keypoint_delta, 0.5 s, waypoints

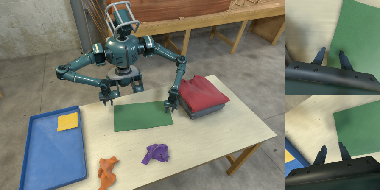R -266 1001 915, 0 100 0, 99 0 12, 40. L 229 1124 949, -6 100 -1, -99 -6 -14, 45. Base. Camera 1938, 0 70 71, 100 0 0

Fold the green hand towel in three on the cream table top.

R500500499 L494502500511501502489499498 B500500500
